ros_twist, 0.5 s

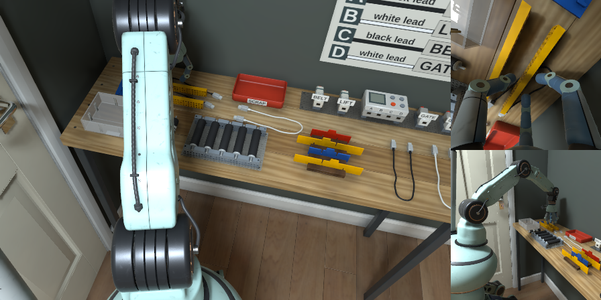R 586 -34 846, -1 0 -100, 94 -33 -1, 40, tips 0 -28 147, 24 14 147, -24 14 147. Base. Camera -276 -68 1612, 60 -10 -80, -12 -99 3

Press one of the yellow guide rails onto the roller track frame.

twist: {linear: {x: 0.000, y: 0.000, z: -0.023}, angular: {x: 0.00, y: 0.00, z: 0.00}}
gripper: {position: 0.034}
thumb: {thumb_x: 0.000, thumb_y: 0.010, thumb_z: 0.001}
index: {index_x: -0.006, index_y: -0.005, index_z: 0.001}
middle: {middle_x: 0.007, middle_y: -0.004, middle_z: 0.001}
cmd_vel: {linear: {x: 0.000, y: 0.000}, angular: {z: 0.000}}
